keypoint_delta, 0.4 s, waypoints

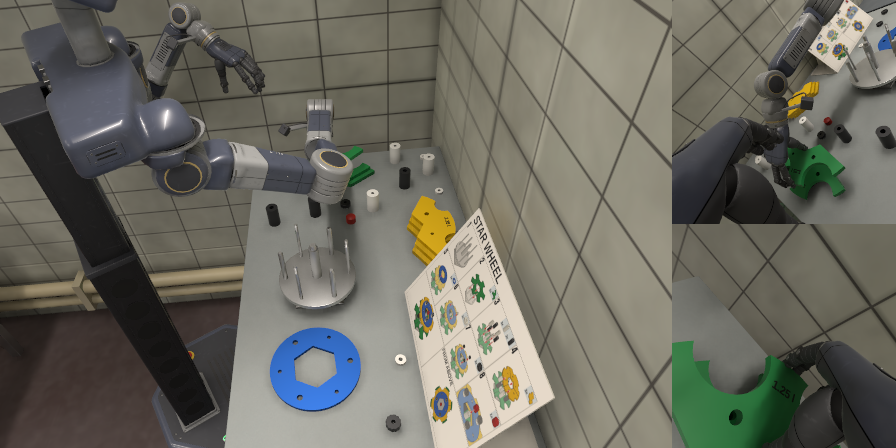R -114 873 1227, 10 99 3, -26 0 97, 92, tips 15 -7 124, 24 100 125, 6 100 125, -10 40 58, -21 40 53. L -318 660 1255, 18 98 -10, -85 21 49, 96, tips 15 12 123, 21 -106 124, 4 -106 125, -13 -107 122, -28 -104 102. Base. Camera 974, -5 69 72, 100 7 0

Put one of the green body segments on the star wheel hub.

R480458410511499525485500484t502547499i498475502m500478499r499502498l500501499 L500500499 B500500500
